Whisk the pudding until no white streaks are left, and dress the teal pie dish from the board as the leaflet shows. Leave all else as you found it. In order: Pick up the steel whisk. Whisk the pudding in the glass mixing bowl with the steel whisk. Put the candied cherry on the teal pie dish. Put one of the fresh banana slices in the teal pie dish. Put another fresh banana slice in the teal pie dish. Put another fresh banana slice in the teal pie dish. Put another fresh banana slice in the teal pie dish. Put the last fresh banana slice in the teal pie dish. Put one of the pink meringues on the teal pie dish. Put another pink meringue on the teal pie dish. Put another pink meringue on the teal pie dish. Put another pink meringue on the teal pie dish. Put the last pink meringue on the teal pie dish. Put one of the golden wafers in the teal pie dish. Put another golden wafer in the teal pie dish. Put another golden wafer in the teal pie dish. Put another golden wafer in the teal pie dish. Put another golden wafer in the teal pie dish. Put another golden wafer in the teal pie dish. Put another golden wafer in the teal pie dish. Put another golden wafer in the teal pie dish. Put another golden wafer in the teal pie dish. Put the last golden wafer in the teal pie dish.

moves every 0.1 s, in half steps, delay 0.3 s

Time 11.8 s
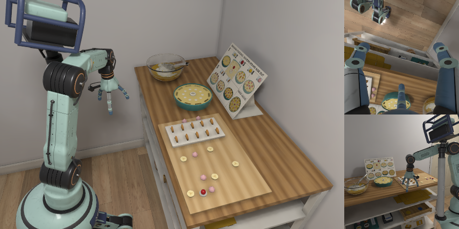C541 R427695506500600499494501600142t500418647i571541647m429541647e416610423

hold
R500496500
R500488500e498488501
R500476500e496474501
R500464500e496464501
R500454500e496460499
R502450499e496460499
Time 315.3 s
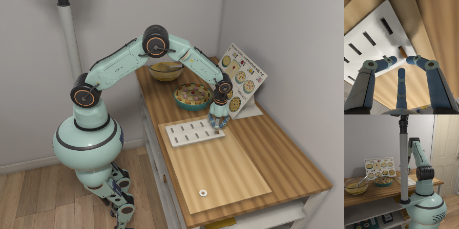C541 R558718484500600500571500429027t500479647i519511646m482511646e487604483

R500514500
hold
hold
R500500500
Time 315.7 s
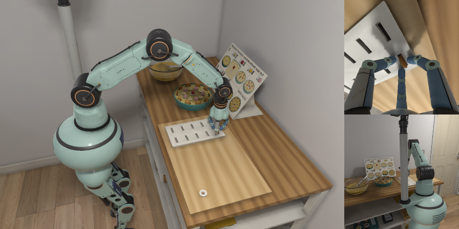C541 R559725486500600500571500429028t500478647i519511646m481511646e489609484

hold
Rt500505500i496498500m504498500
hold
R500500500502498499500t500505500i496498500m504498500
Rt500505500i496498500m504497500
Rt500505500i496498500m504497500
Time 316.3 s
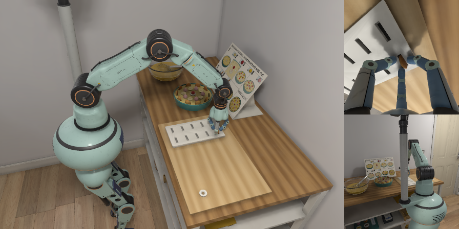C541 R559725486500600500571500429024t500480647i518510647m483510646e490609484

Rt500505500i496497500m504497500
Rt500505500i496497500m504498500
Rt500506500i498499500m505498500
Rt500502499i498498499m502499499
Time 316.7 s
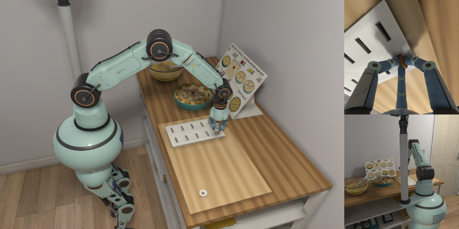C541 R559725486500600500571500430013t500487647i513508647m487507647e490609484

Rt500504497i493495496m506497496
Rt500505496i491494494m506497495
R500496500i491494495m505498497
R500488500i493495496
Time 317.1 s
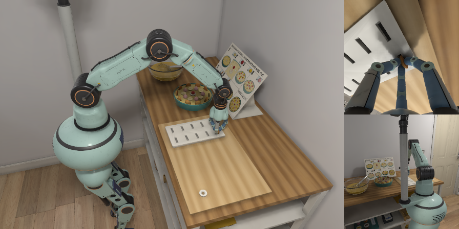C541 R559725486500600500571500430009t500489647i513508647m490506647e490609484

R501474504500498500500m504500499
R501458510500490500500
R501446523500476500500t500504498m505500498
R501442544499454503500
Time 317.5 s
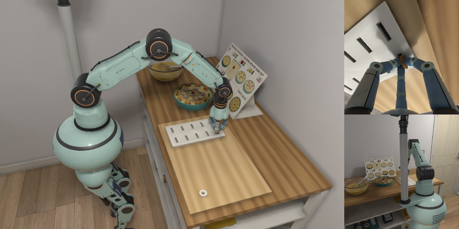C541 R559723486500600500571500430007t500490646i512507647m491504645e489608484

R502450560499438503500
R503466570500428500500
R502478573501422502500
R502484573501422502500i493494496m505501499
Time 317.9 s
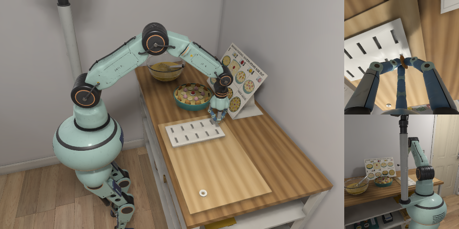C541 R559711493500600500587500451007t500490646i512507647m491504645e486603486

R504490574503424501500
R504492574503422501500
R502494573500422500500
R502494575502422499500
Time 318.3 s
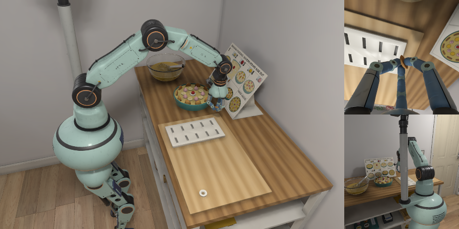C541 R559706509499600500600501507007t500490646i512507647m491505646e484603494

R502496575503422501500
R502496573503424501500
R502496575503422501500
R502498575502422499500
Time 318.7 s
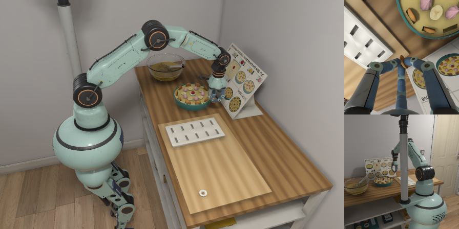C541 R559705526498600500578501562007t500490646i512507647m491505646e485606501

R502500575502422499500
R502504573503422501500i492493495m504502498
R503514570503424501500
R503526570504426501500
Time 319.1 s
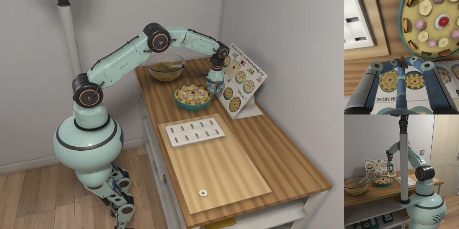C541 R560704542497600500530501595007t500490646i512507647m491505646e486612509

R502532560504436499500
R501530544502454499500
R501520525500474500500
R500510508t501503499i493494496m502502500
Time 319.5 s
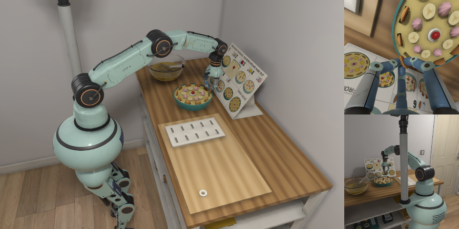C541 R560708558496600500473499596007t500490646i512507647m491505645e487622518

R500502500502498499500t500502499i494495497m501501500
hold
R500500500
R500502500i493495496
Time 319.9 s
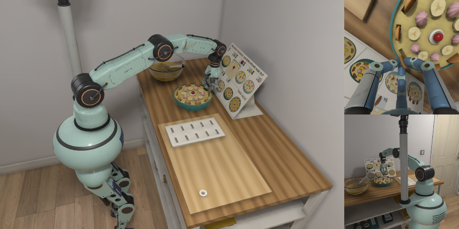C541 R560712562496600500457498590007t500490646i512507647m491505646e488629522

R500506500
R500510500
R500512500
R500512500
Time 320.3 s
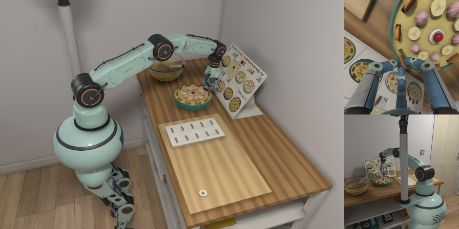C541 R560712562496600501457498590008t500490646i512507647m491505646e488629521

R499512498
R499512498499502498500
R500510500
R500510500500500500500
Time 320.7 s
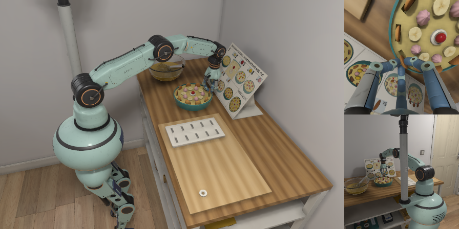C541 R560715562496600500457498590008t500490646i512507647m490505646e488630522

R500512500
R500512500
R500512500
R500512500
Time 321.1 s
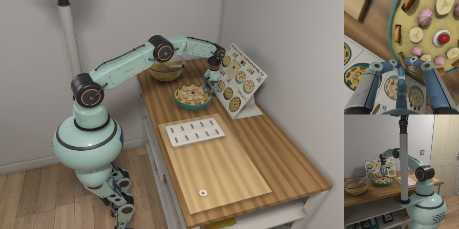C541 R560717562497600500458498591008t500490646i512507647m490505646e489630522

R500510500
R500512500
R500500500t501503499m503501499
Ri493494496
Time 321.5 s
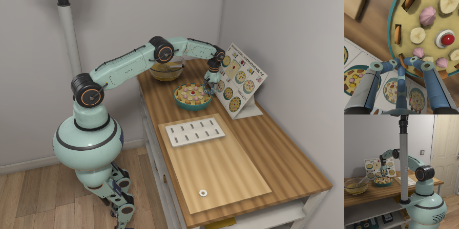C541 R560720562497600500458498591007t500490646i512507647m490505646e489631522

hold
hold
hold
hold
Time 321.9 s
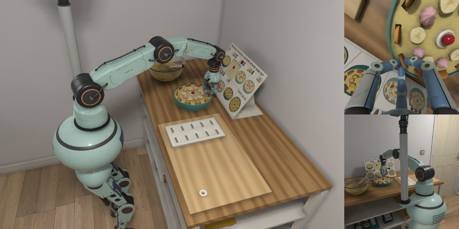C541 R560720562497600500458498591007t500490646i512507647m491505646e489631522

Rt500502500i495497498m502501500
Rt500501500i499499500m501500500
Rt500498500i502501500m498501500
Rt500496500i503501500m497502500
Rt500496500m497502500
hold
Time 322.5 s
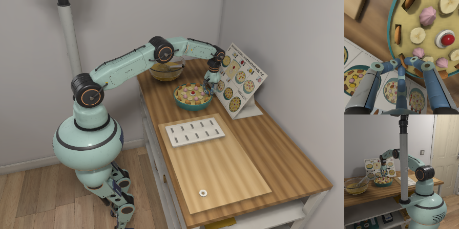C541 R560720562497600500458498591008t500490647i513508647m490505646e489631522

Rt500498500i499500500
Rt500498500
R500498500
R500490500
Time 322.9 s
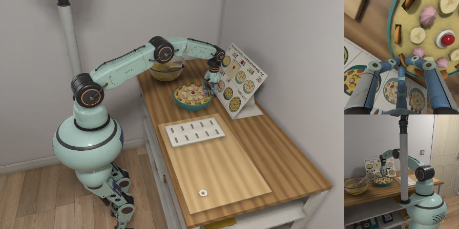C541 R560720562497600500458498591014t500487646i515509647m488507646e489631522

R500476500t500498500
R500458500m499501500
R499438496
R500418487m499501501
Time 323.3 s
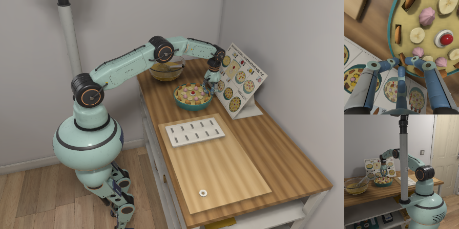C541 R560718562497600500458498591015t500485646i514509647m487507646e489631522

R501404475
R503398461t500500501
R502398453
R502404453
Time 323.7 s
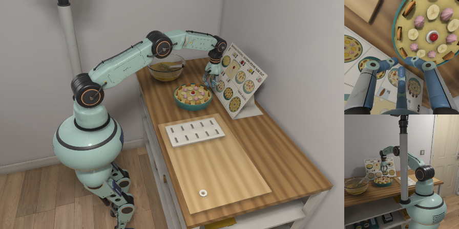C541 R560703560497600501458498591017t500484646i514509647m486508646e487624520

R502418460
R501440470
R501466483
R500486494
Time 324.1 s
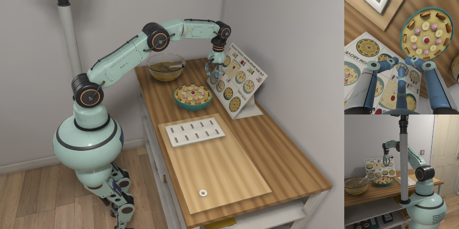C541 R561681550497600501458498591017t500484647i514509647m486508647e484613514

hold
R500500500
hold
Rt500491500i508504500m492504500
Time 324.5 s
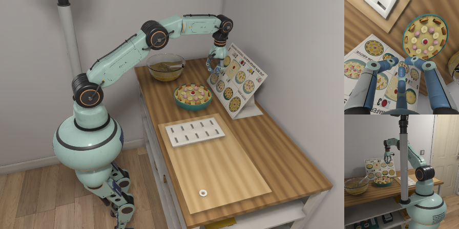C541 R561675547497600501458498591017t500484647i514509647m486508647e483610511

Rt500479500i518510500m482510500
Rt500476500i527515500m473515500
Rt500465499i532518499m468518499
Rt500461499i533519499m466520499
Rt500464500i532518499m468519499
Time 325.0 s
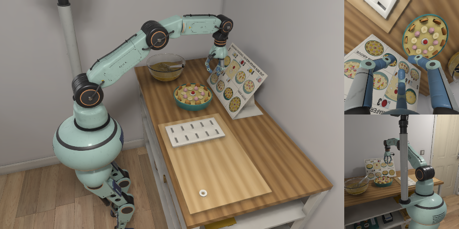C541 R561675547497600500458498591043t500469647i525515647m475514647e483610512

Rt500477499
Rt500491500
Rt500496500
Rt500498500
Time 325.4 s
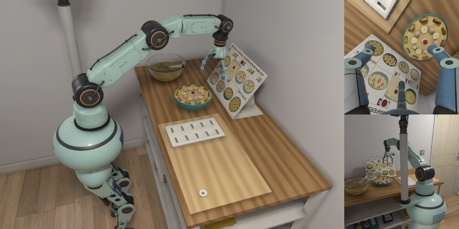C541 R561675547497600500458498591136t500424647i565538648m434538647e483610512

Rt500499499
hold
hold
hold
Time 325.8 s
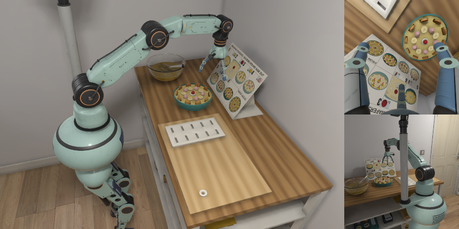C541 R561675547497600500458498591142t500417647i571541647m429541646e483610512

hold
hold
hold
hold
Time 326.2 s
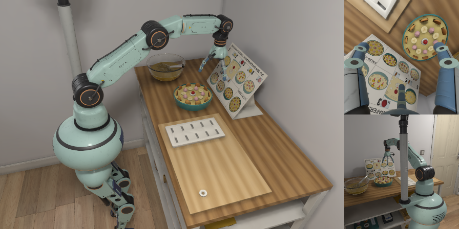C541 R561675547497600500458498591142t500418646i571541647m429541646e483610512

hold
hold
hold
hold
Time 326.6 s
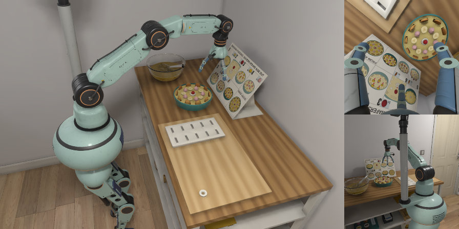C541 R561675547497600500458498591142t500418646i571541647m429541646e483610512

done
